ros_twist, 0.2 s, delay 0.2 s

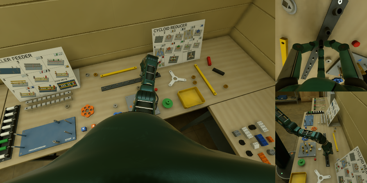R 636 -113 45, 0 0 -100, -100 -8 0, 19, tips 0 -18 152, 16 9 152, -15 9 153. Base. Camera 95 -5 792, 48 -4 -88, -8 -100 0

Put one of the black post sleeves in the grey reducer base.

twist: {linear: {x: 0.000, y: 0.000, z: 0.000}, angular: {x: 0.00, y: 0.00, z: 0.00}}
gripper: {position: 0.000}
thumb: {thumb_x: 0.000, thumb_y: 0.015, thumb_z: 0.000}
index: {index_x: -0.015, index_y: -0.011, index_z: 0.001}
middle: {middle_x: 0.017, middle_y: -0.007, middle_z: -0.004}
cmd_vel: {linear: {x: 0.000, y: 0.000}, angular: {z: 0.00}}
